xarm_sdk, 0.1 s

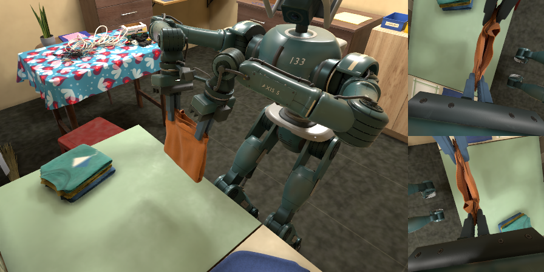R 495 -80 262, 21 22 -95, 98 -2 21, 7. L 494 41 264, 21 -22 -95, -98 -3 -21, 8. Base. Camera 903 514 738, -52 -59 -61, -75 66 -1
right.set_servo_cartesian([494.9, -79.6, 262.2, 167.6, -12.6, 91.4])
right.set_gripper_position(56)
left.set_servo_cartesian([494.2, 40.8, 264.1, -167.5, -12.6, -91.2])
left.set_gripper_position(63)
base.move(0.0, 0.0, 0.0)

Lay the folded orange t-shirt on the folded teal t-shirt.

right.set_servo_cartesian([494.9, -80.3, 262.2, 167.7, -12.6, 91.4])
right.set_gripper_position(38)
left.set_servo_cartesian([494.2, 40.1, 264.1, -167.6, -12.6, -91.2])
left.set_gripper_position(54)
base.move(8.6, -13.0, 0.0)
